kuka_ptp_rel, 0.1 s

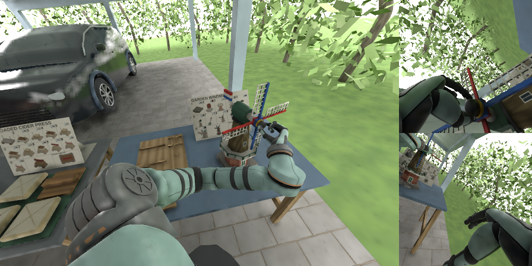R joints -30 58 38 115 127 -65 -16, 331 -439 241, 21 35 -91, 87 35 34, 75, tips 13 -4 105, 18 83 105, 4 83 105. L joints 40 20 -38 113 -22 -115 20, 523 209 355, 32 95 -1, -91 31 -26, 10, tips 8 -24 105, 19 -54 106, 6 -37 58. Torso joints 252. Base. Head 48 36. Camera 111 62 667, 47 60 -65, 74 -67 -9

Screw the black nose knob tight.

R: GRIP(75.2)
L: GRIP(0.0)
L: SET_thumb({thumb_x -2.7, thumb_y 6.0, thumb_z 1.7})
L: SET_index({index_x 1.6, index_y -6.2, index_z 2.1})
